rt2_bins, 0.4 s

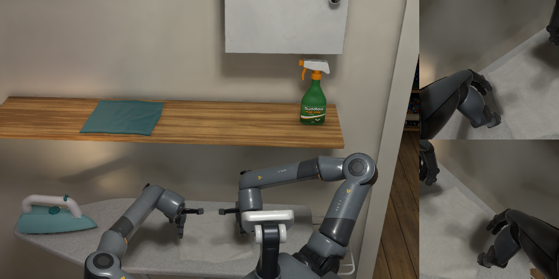R 430 -266 967, 1 0 -100, 78 -63 1, 56, tips 17 11 124, 27 83 125, 6 83 124, -16 83 121. L 568 -105 963, 0 -1 -100, -80 60 0, 55, tips 17 -11 124, 27 -83 125, 6 -83 125, -16 -83 121. Camera -562 665 2200, 65 -53 -54, -64 -77 -2

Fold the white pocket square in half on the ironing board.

0 157 97 92 128 129 128 106 128 128 128 128 128 128 128 128 128 128 128 128 153 104 95 129 130 130 108 128 128 128 128 128 128 128 128 128 128 128 128
